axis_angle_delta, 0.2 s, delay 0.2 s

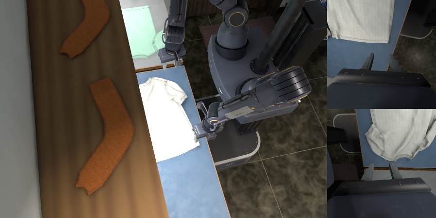R 379 -101 181, 0 0 -100, 100 6 0, 45. L 339 263 153, 9 0 -100, -99 -9 -9, 45. Base. Camera 714 683 1450, -17 -41 -90, -96 27 7

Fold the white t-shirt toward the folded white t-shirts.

right position: -2.1 2.3 -3.1; rotation: 0.09 -0.92 0.39 2.6
left position: -0.6 -0.7 -2.6; rotation: 0.05 -1.00 -0.04 1.0
